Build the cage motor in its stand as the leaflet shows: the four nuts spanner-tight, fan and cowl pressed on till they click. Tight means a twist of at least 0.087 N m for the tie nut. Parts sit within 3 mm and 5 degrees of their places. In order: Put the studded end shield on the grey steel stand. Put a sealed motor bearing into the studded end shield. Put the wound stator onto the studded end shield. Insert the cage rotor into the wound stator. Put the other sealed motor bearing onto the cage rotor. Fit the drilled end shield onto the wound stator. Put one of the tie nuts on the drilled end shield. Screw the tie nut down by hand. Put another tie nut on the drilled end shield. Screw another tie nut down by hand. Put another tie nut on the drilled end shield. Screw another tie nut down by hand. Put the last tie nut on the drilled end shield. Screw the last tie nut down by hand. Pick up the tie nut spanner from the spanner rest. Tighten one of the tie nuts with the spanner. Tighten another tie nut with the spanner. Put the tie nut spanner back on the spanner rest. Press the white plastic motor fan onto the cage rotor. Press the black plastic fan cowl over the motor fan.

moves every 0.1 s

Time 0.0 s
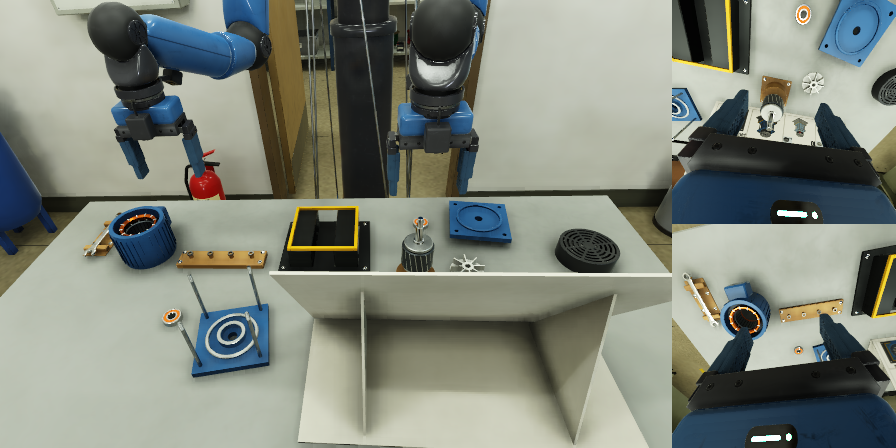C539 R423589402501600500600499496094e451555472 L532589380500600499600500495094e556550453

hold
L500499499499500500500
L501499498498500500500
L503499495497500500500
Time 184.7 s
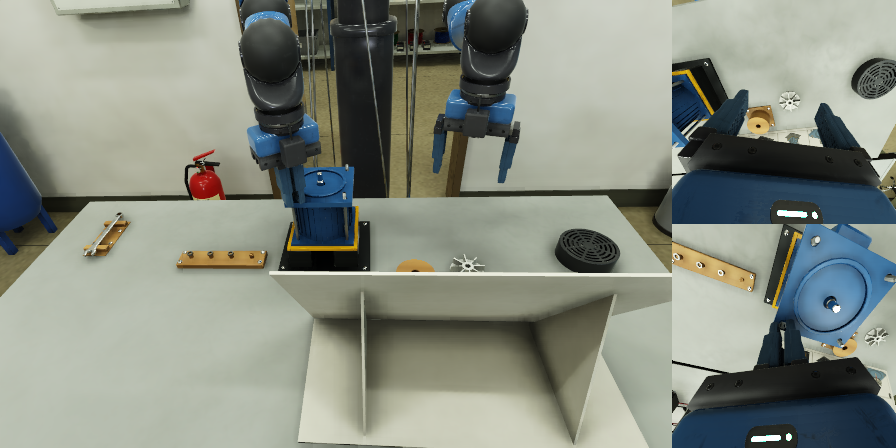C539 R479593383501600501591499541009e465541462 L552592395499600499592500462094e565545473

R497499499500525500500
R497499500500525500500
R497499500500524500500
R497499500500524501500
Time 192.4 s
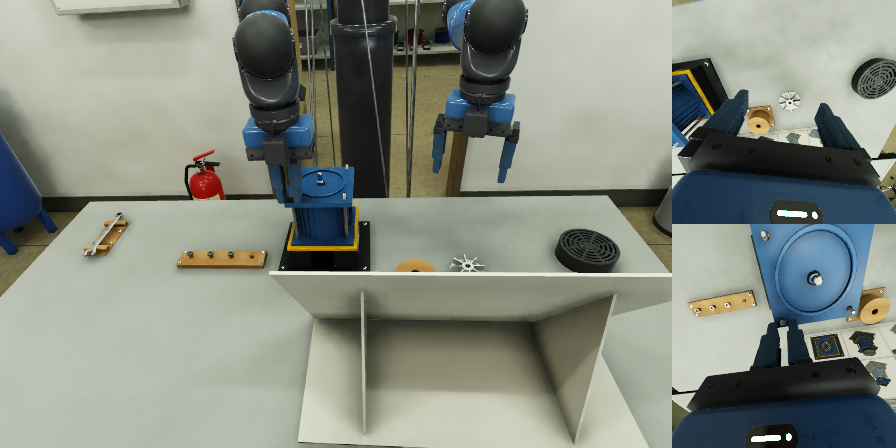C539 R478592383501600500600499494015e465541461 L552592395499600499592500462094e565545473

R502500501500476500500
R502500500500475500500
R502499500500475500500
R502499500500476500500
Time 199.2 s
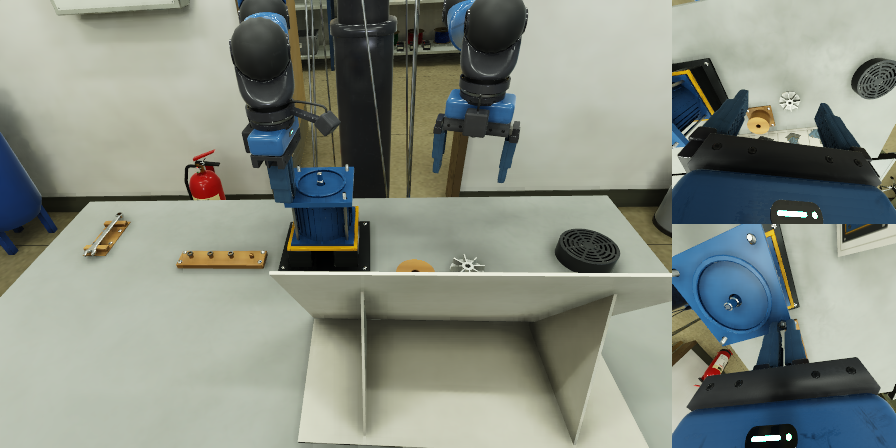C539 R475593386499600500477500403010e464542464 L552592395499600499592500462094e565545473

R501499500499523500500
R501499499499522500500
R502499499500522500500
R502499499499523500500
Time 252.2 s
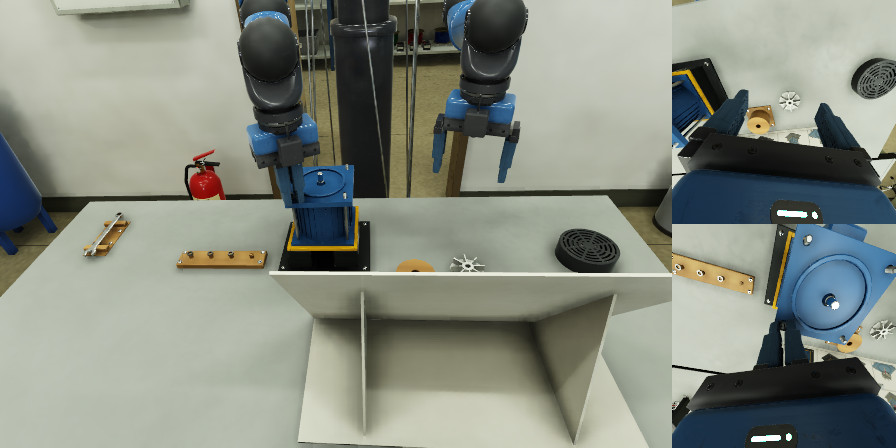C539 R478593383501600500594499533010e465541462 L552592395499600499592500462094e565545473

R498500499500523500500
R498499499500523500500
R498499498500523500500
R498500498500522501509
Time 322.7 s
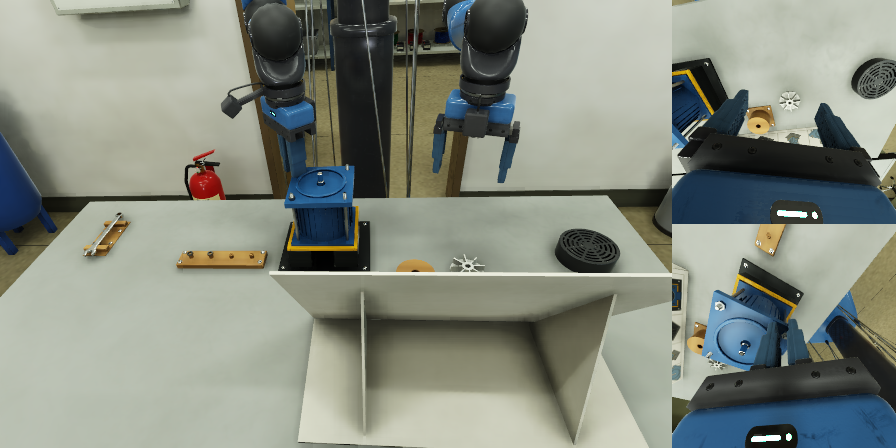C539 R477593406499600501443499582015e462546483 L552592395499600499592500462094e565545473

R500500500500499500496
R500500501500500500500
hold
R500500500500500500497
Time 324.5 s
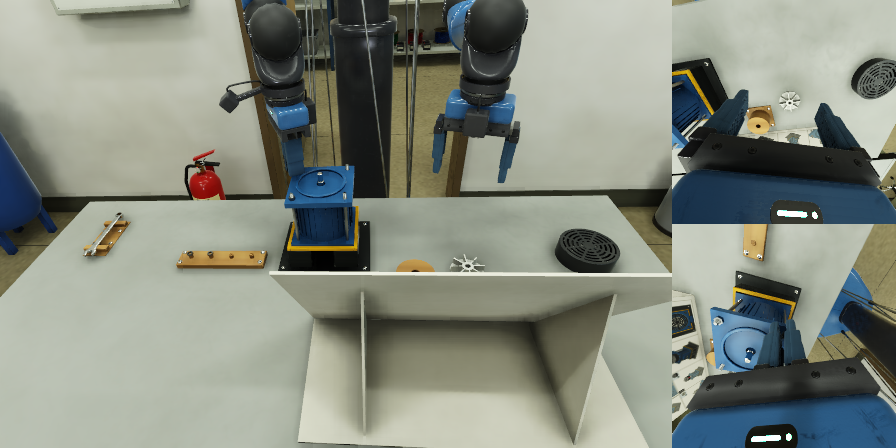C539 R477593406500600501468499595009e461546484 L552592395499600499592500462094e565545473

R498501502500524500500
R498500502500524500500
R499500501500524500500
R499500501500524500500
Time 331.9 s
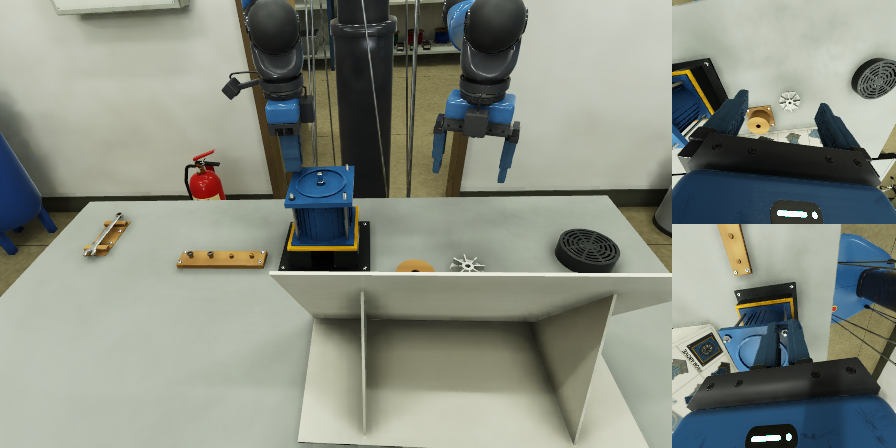C539 R477591407500600500496500600015e461546484 L552592395499600499592500462094e565545473

R500500499500475500500
R500500498500475500500
R501499498500476500500
R501499498500477500500
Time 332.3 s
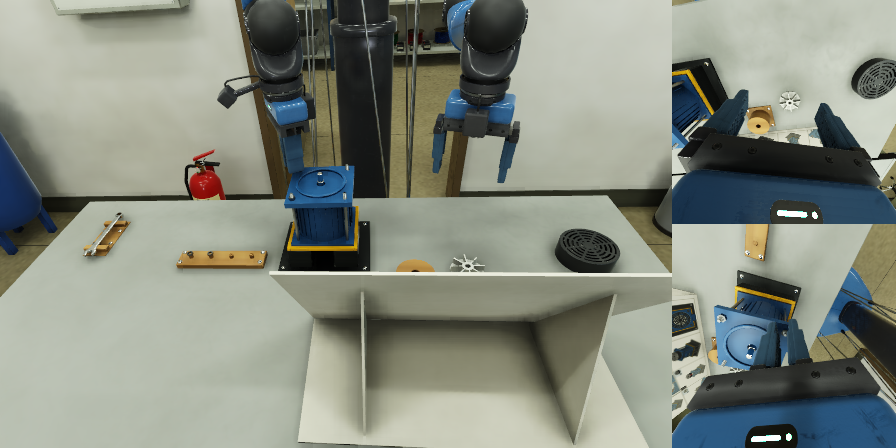C539 R477591406500600501459499591015e461546484 L552592395499600499592500462094e565545473

R501500499500480500500
R500500499500486500500
R500502499500492500500
R500504500500496500500
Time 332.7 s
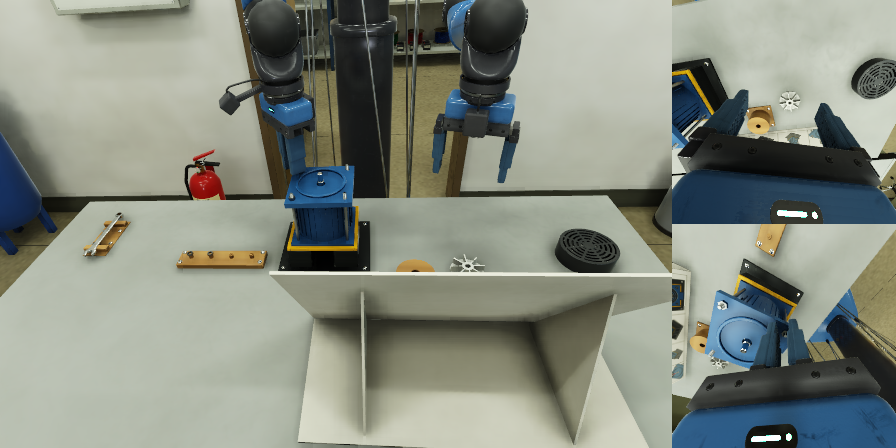C539 R477592406500600501443499582015e462546483 L552592395499600499592500462094e565545473

R500504500
R500503500
R500502500
hold
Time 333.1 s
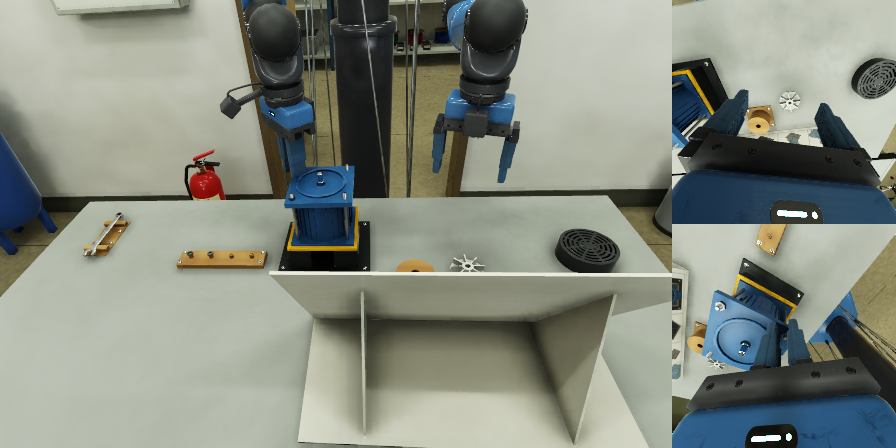C539 R477593406500600501442499582015e462546483 L552592395499600499592500462094e565545473

hold
hold
R500500500500500500497
hold
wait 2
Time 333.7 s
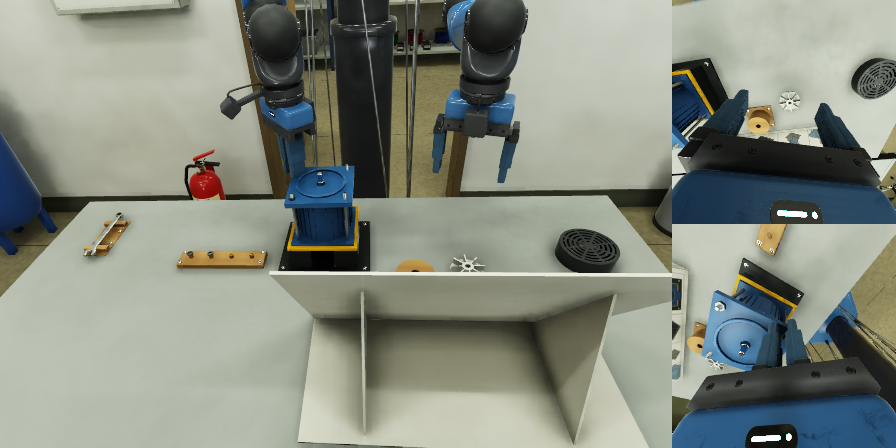C539 R477593406500600501442499582012e462546483 L552592395499600499592500462094e565545473

R500499500500500500497
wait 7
R501499500
hold
hold
R500499500500505500500
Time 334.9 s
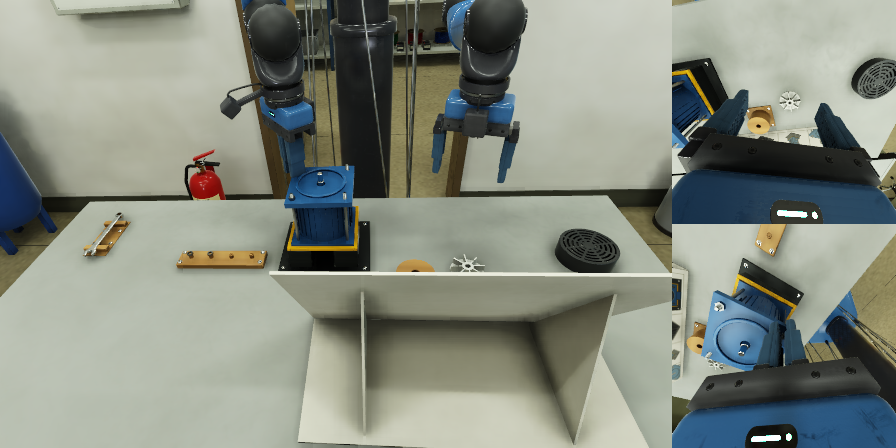C539 R477593406500600501442499582010e462546483 L552592395499600499592500462094e565545473

R500499500500511500500
R500499501500517500500
R500499501499522500500
R500499502500524500500
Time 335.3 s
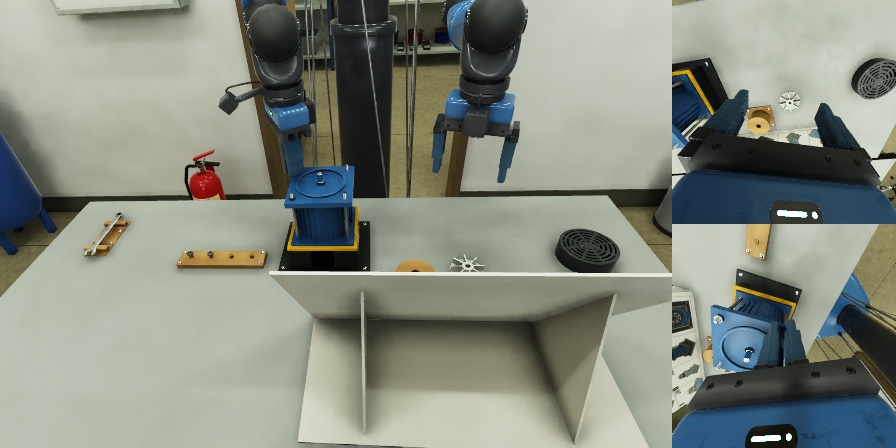C539 R477593406500600501464499593010e461546484 L552592395499600499592500462094e565545473

R500499502500524500500
R500498502500524500500
R500498502500524500500
R500499502500524500500
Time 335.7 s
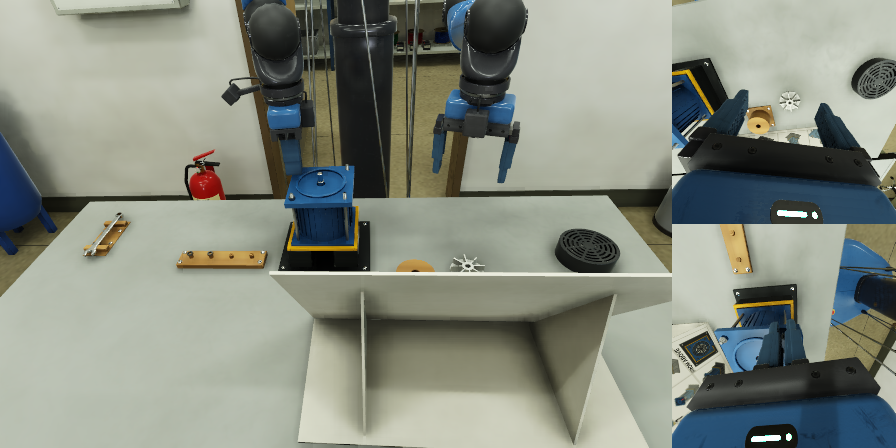C539 R477593407500600501500499600010e461546485 L552592395499600499592500462094e565545473

R500499502500524500500
R501499502500523500500
R501499502500524500500
R501499502500524500500
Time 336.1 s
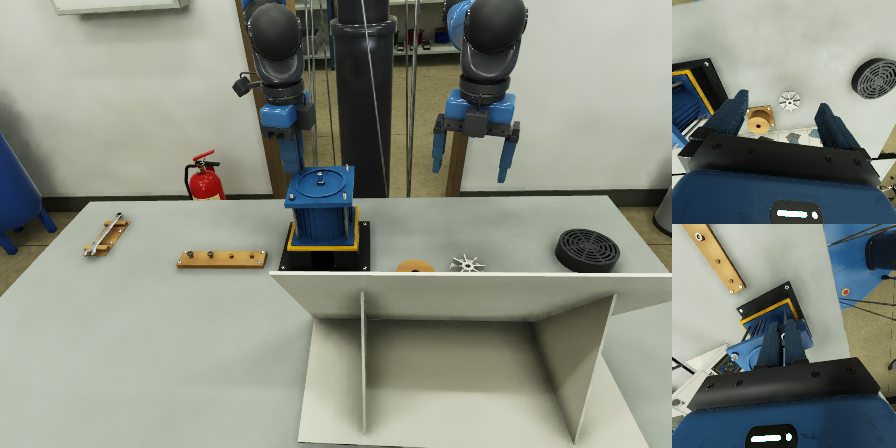C539 R477593408500600501537499593010e461546485 L552592395499600499592500462094e565545473

R501500502500524500500
R501500501500524500500
R502499501500524500500
R502500501500523500500
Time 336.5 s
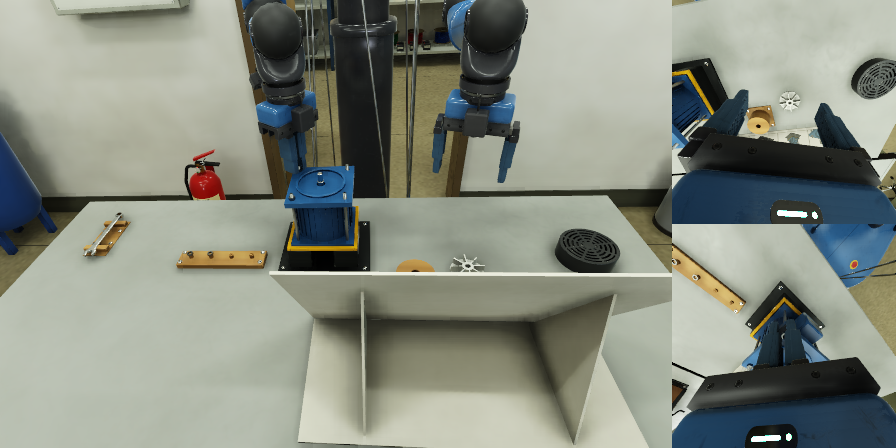C539 R477593409500600501568499573010e461546486 L552592395499600499592500462094e565545473

R502500501499523499500
R502500501499524500500
R502499501500524500500
R502499501500524500500
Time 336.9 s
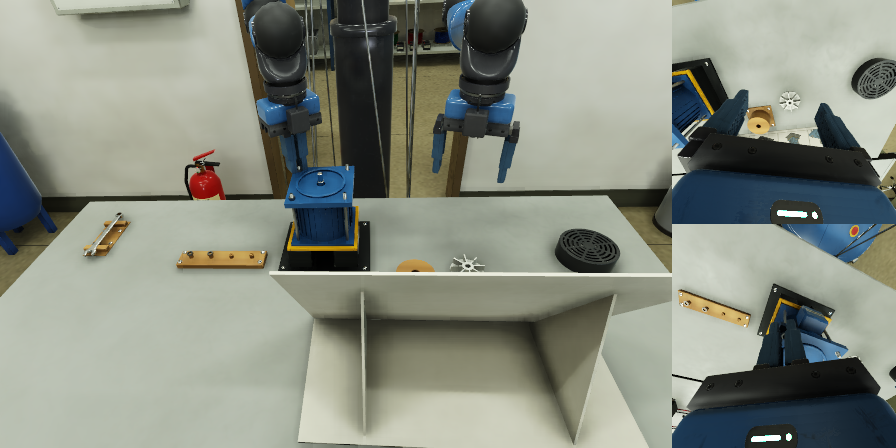C539 R478593409500600500590500545010e461546486 L552592395499600499592500462094e565545473

R502499501500524500500
R501499501500524500500
R501499501500524500500
R501499500500524500500
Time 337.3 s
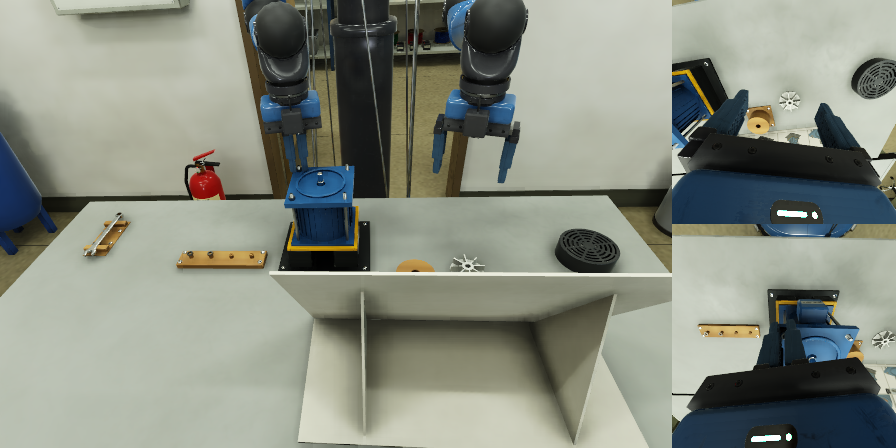C539 R479593409500600500599500514010e461546486 L552592395499600499592500462094e565545473

R501500500500524500500
R502500500500524500500
R502500499500524500500
R502500499499524500500
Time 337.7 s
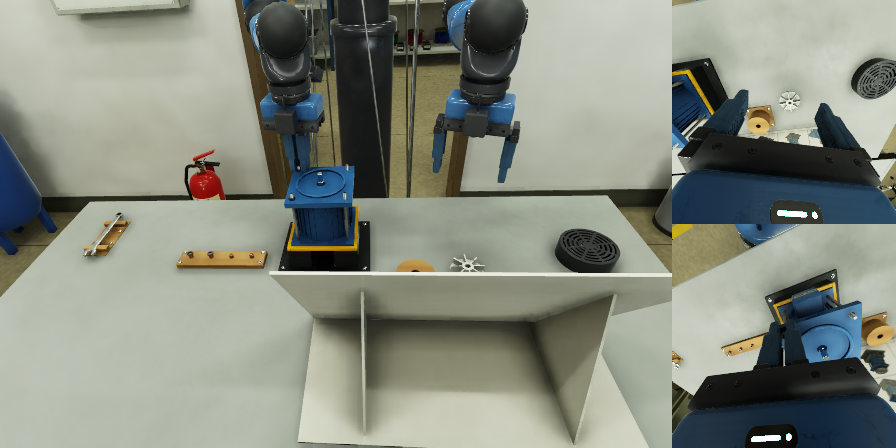C539 R480593409501600500596500473010e461546486 L552592395499600499592500462094e565545473

R502500499499524500500
R502499499500524500500
R502499499500524500500
R502499499500524500500
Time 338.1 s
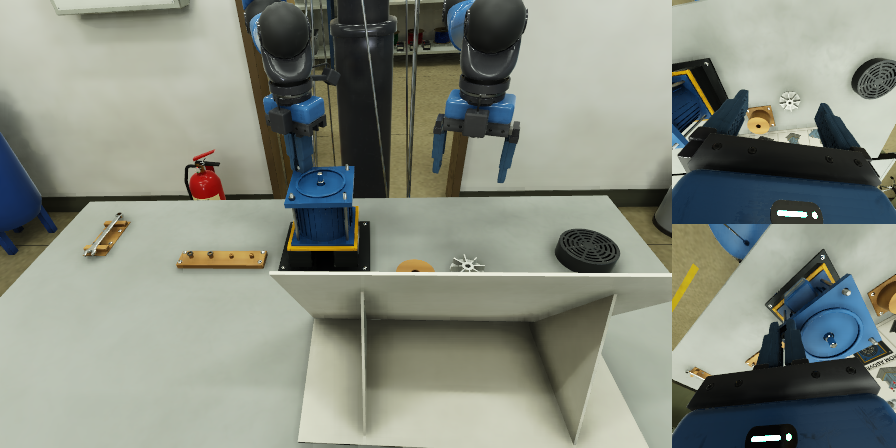C539 R480593409501600500580500440010e461546485 L552592395499600499592500462094e565545473

R502499499499523500500
R501499499499519500500
R500500499500513500500
R500500499500507500500
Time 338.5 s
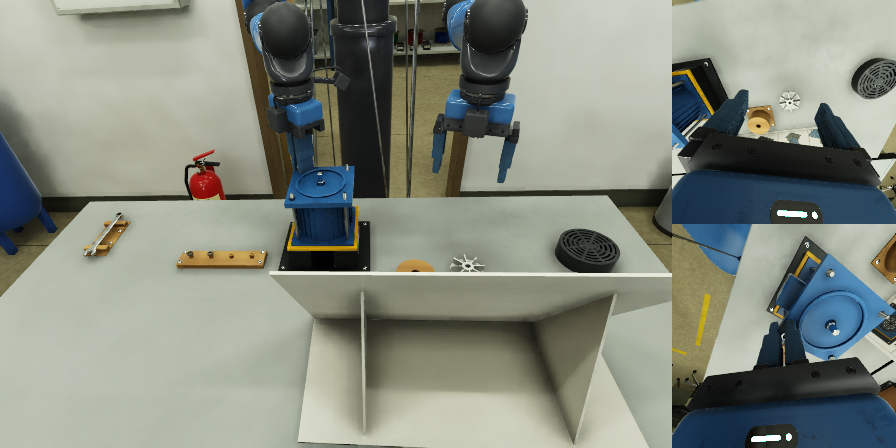C539 R481593408500600500559499420010e462546485 L552592395499600499592500462094e565545473

hold
hold
R500500500500500500505
hold
hold
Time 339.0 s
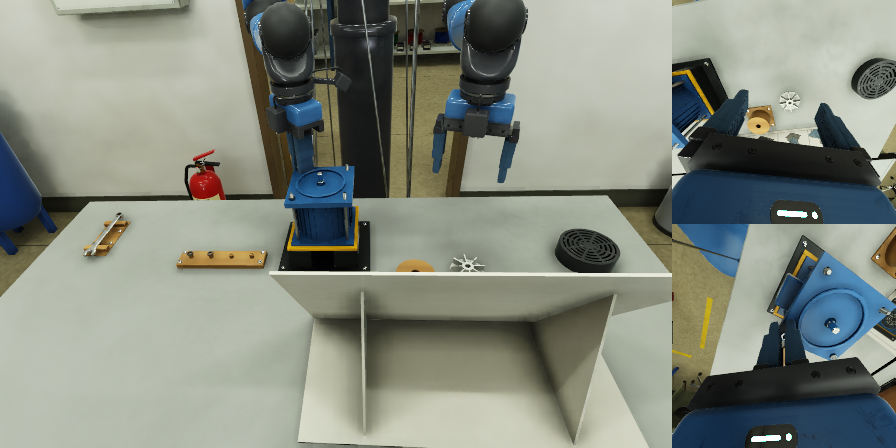C539 R481593408500600500557499418013e462546485 L552592395499600499592500462094e565545473

hold
R500499500
R499497500
R499495500
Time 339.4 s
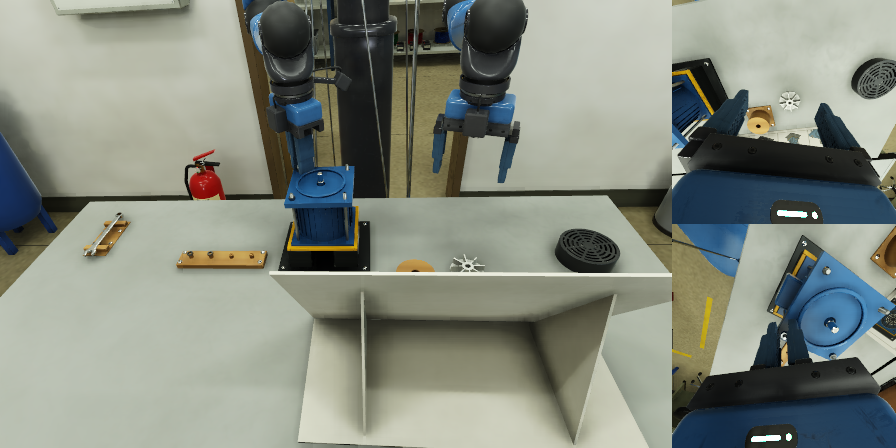C539 R481593408500600499557499418015e462546485 L552592395499600499592500462094e565545473

R500495500500498500500
R500496501500495500500
R500498501500492500500
R500499501500488500500
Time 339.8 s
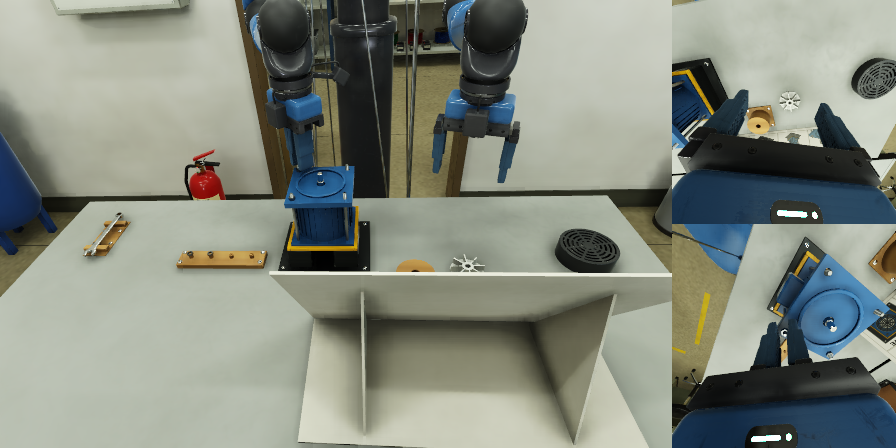C539 R481591408500600499562499421015e462546485 L552592395499600499592500462094e565545473

R499500501500482500500
R499500501500478500500
R499500501500476500500
R499499501500475500500
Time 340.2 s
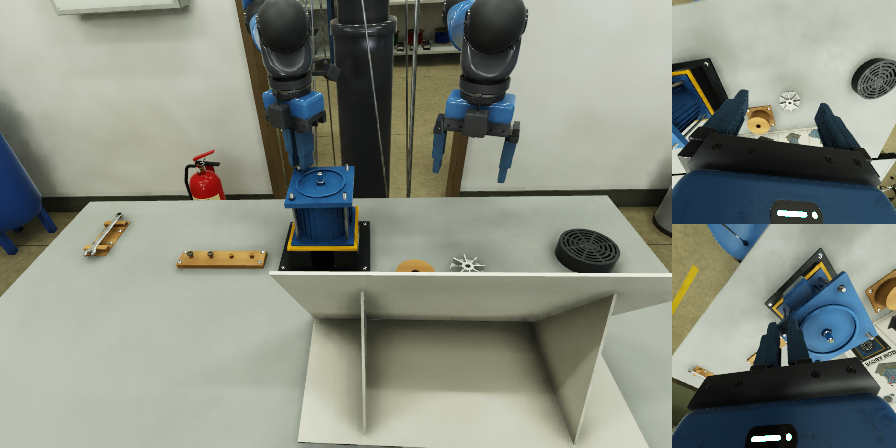C539 R480591409501600500584499446015e461546485 L552592395499600499592500462094e565545473

R498499501500475500500
R498500501500475500500
R498500501500475500500
R498500500500475500500
